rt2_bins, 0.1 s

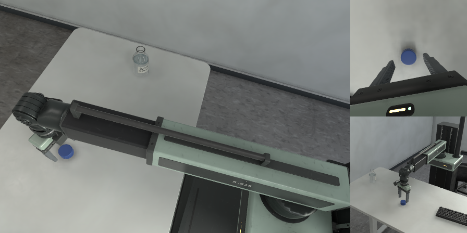R 759 21 56, 0 0 -100, -25 -97 1, 80. Camera 391 243 854, 3 -50 -86, -96 -26 11

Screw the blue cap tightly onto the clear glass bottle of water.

0 128 128 120 128 128 128 70
